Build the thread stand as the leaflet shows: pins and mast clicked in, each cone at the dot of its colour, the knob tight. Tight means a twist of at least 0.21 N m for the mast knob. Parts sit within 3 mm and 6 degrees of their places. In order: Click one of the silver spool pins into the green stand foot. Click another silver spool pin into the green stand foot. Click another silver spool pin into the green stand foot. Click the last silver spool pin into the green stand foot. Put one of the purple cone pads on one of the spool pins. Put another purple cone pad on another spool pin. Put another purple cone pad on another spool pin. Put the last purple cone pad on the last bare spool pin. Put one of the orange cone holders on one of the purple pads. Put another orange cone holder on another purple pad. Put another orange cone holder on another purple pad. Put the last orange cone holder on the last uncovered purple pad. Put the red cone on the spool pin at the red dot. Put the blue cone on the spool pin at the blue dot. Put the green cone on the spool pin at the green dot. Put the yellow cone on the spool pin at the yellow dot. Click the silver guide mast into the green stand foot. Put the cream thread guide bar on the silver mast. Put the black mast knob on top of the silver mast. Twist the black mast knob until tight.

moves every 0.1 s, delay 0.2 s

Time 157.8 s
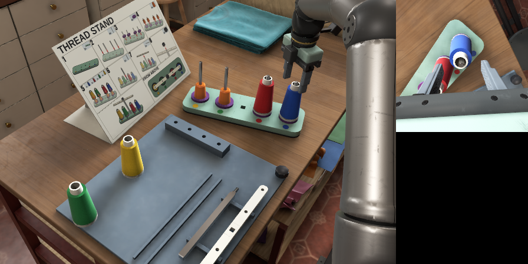C542 R567651466501600501542500409064e568565380

R458492473501495498500
R456495472501495498500
R456496472501495498500
R457496472500495498500
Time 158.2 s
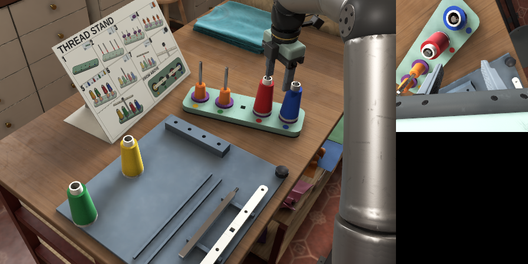C542 R552644456504600502548500412064e562556370

R456497472500495498500
R456497473501495498500
R456497472501495498500
R457498472501495498500
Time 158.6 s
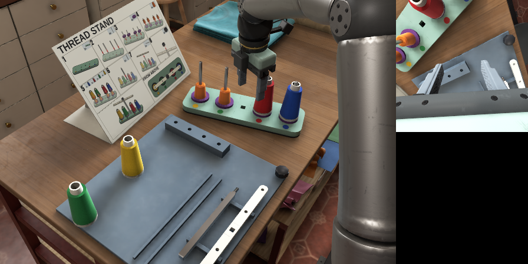C542 R533642443507600504554500416064e555551361

R457499472501495498500
R456499472501495498500
R456500473501495498500
R456501473501495498500
